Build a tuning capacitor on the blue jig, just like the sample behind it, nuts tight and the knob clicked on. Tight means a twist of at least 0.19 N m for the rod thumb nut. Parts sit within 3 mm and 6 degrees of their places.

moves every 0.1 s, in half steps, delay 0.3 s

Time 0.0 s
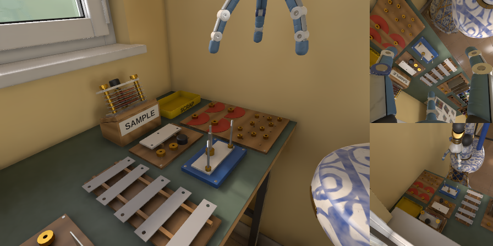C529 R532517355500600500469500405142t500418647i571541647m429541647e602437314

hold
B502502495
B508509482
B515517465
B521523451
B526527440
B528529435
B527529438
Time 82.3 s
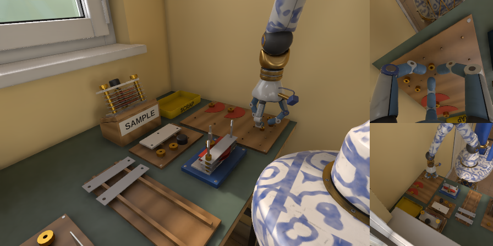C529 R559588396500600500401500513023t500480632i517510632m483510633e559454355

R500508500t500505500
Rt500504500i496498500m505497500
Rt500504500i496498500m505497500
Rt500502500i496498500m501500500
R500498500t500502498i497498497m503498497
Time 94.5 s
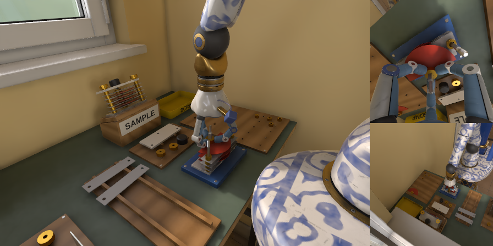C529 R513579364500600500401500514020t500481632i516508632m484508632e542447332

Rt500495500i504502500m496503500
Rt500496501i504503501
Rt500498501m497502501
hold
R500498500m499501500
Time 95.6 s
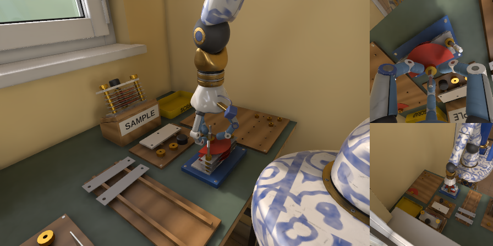C529 R513573364500600500401500514032t500476632i521512633m479512632e547444328

R420474465499520498500
R397490453500526500500
R389498446500528500500
R382502443498530501500
R381510441499530503500
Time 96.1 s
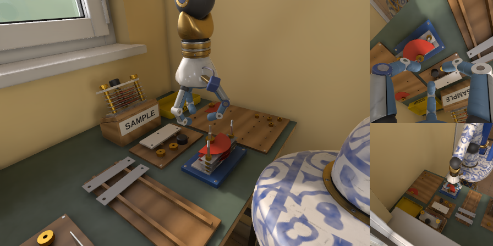C529 R497559357500600500404500528048t500468632i528516633m472516632e546443322

R390524448501528502500
R407550458499524503500e420546488
R429574469499518503500
R457578481499510503500
R478572490499504503500
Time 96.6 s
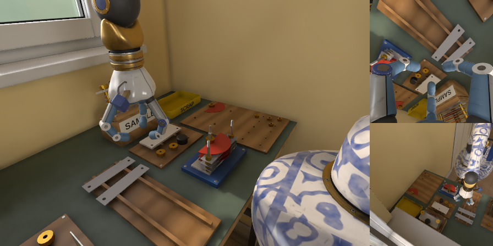C529 R467565343501600500415501553048t500468632i528516633m472516632e526452320

R494554497
R500534500
R503516501501500502500
hold
R500500500
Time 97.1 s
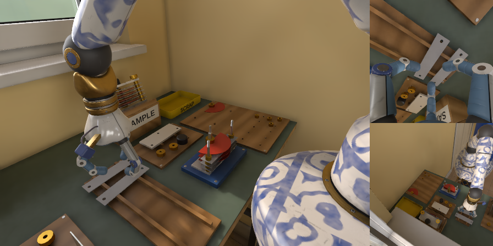C529 R460581340501600500418501557048t500468632i528516633m472516632e514462321

hold
R500502500
R500514500
R500526500
R499530498
R499526498
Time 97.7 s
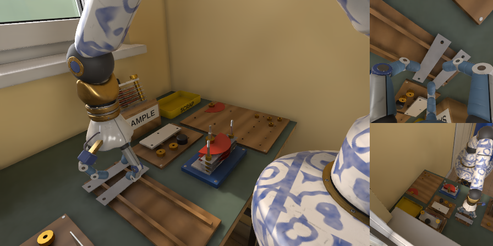C529 R460582340500600500418500557048t500468632i528516633m472516632e514462321

R499518498
R500510500t500503500i497499500m503499500
Rt500505500i495498500m505497500
hold
Rt500502500i496498501m504497500
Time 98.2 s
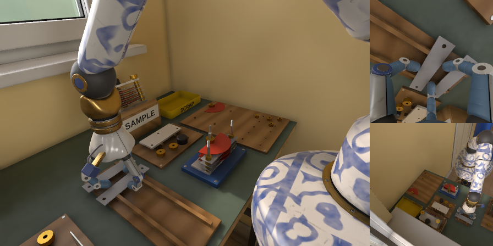C529 R460589340500600500418500557048t500468632i528516632m472516632e511466321

Rt500502500i500499500m501499500
R500502500t500503499i499499499m502499499
hold
hold
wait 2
R500500500
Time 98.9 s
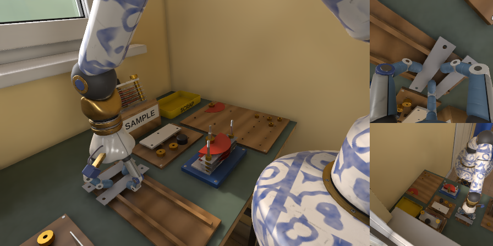C529 R460589340500600500418500557038t500472632i523514632m477514632e511466321

R500488500
R500470500
R503440501
R506418503
R523406512
R544406521
R572424530499502498500
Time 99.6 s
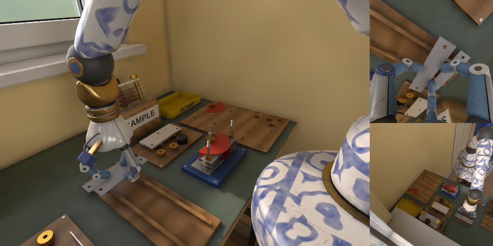C529 R461577340500600500418499557038t500472632i523515632m477515632e517459320

R594450536499504498500
R608476540
R618494541499504498500
R618502541
R616502542501502497500
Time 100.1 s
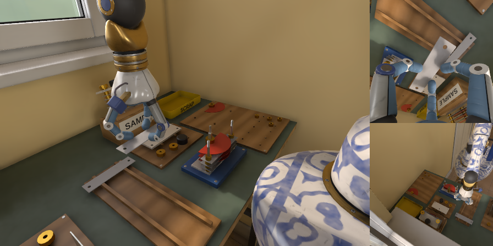C529 R481560348499600500419499558038t500472632i523515632m477515632e537446319

R607500538501504497500
R592500533
R572510526
R552520519501502497500
R528522509
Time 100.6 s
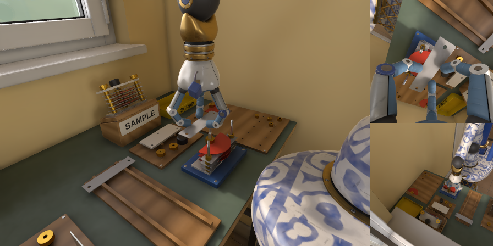C529 R511560358499600500420499560038t500472632i523515632m477515632e553440319

R511520503
R504512500
hold
hold
hold
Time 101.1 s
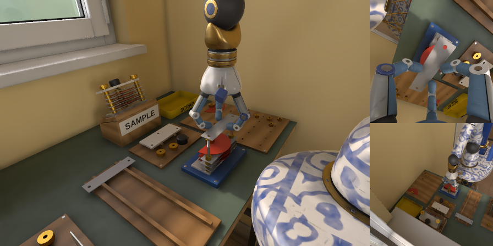C529 R518565360500600500421500561038t500472632i523515632m477515632e553441321

R499504498
R498508497
R496514498
R497518499
R500512500
hold
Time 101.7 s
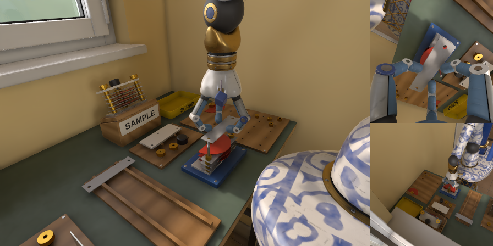C529 R518567360500600500421500561038t500472632i523515632m477515632e552441321

hold
hold
R498510501
R498520501
R500530500
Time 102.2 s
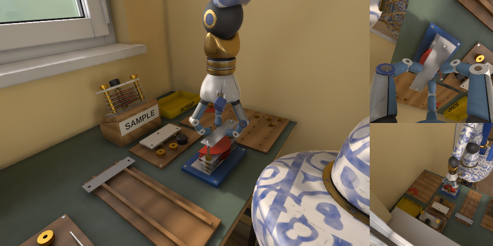C529 R518569360500600500421500561038t500472632i523515632m477515632e551442322

R500536500
R500538500
R500524500
Rt500501499i501499500m499499499
Rt500498500i503501501m496501500
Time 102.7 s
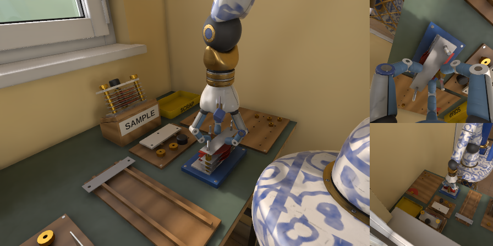C529 R518577360500600500421500561038t500472633i523514631m478514632e545445327

R500500500t500496500i505501501m495501501
Ri505502501m495502501
hold
R500498500
R500486500
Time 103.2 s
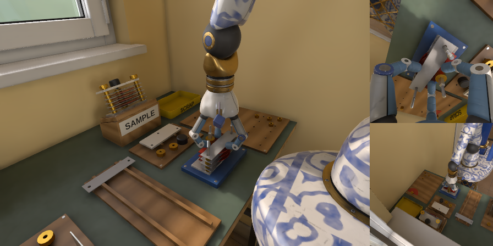C529 R518578360500600500421500561045t500469632i527515632m474515632e544445328

R500468500
R503444501500498500500
R507428505500496500500t500502500i497498500m503498500
R521432516500490500500t500508500i493496500m507496500
R537452532499480498500t500511500i490494500m510494500
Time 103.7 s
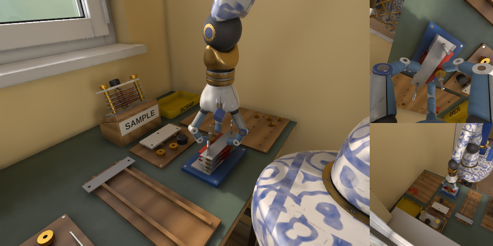C529 R518569360500600501420500560048t500468632i528516633m472516633e549442323

R557476555499468498500t500506500i496497500m504497500
R576494569499458498500t500504500i496497500m504497500
R587498580500450500500t500499499i498499499m502499499
R590498585500448500500t500500499i497499498m503499498
R594500584501448497500t500502500i498499500m502499500
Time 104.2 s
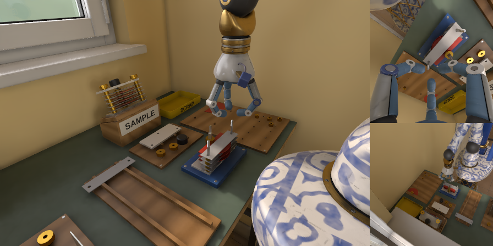C529 R533560373500600500407500536028t500478633i520511633m480511633e559440321

R599506584502446499500t500501500i498499499m502499499
R594524580502448499500t500501501i500500501m500500501
R587544572502454499500t500501500i499499500m501499500
R565566557502464499500i498499499m502499499
R545582543503474498500i499500500m501500500
